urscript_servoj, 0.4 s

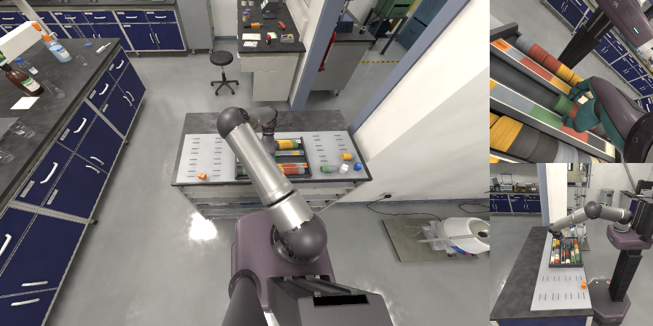R joints -30 73 -50 78 -138 -90 -26, 486 1 45, 0 0 -100, -100 2 0, 35, tips 14 22 124, 23 72 125, 6 72 125, -10 43 56, -22 42 51. Torso joints 817. Base. Camera 11 152 796, 51 -2 -86, -4 -100 0
servoj([-0.5317, 1.2743, -0.8663, 1.3603, -2.4044, -1.5652, -0.4502])
rq_move(162)
set_thumb([0.014, 0.022, 0.124])
set_index([0.023, 0.072, 0.125])
set_middle([0.006, 0.072, 0.125])
set_ring([-0.010, 0.043, 0.056])
set_little([-0.022, 0.042, 0.051])
set_torso([0.817])
set_base([0.000, 0.000, 0.0000])

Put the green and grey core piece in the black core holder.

servoj([-0.4857, 1.1925, -0.9101, 1.4008, -2.3853, -1.6458, -0.3829])
rq_move(125)
set_thumb([0.015, 0.015, 0.124])
set_index([0.023, 0.079, 0.125])
set_middle([0.006, 0.079, 0.125])
set_ring([-0.010, 0.040, 0.064])
set_little([-0.021, 0.039, 0.056])
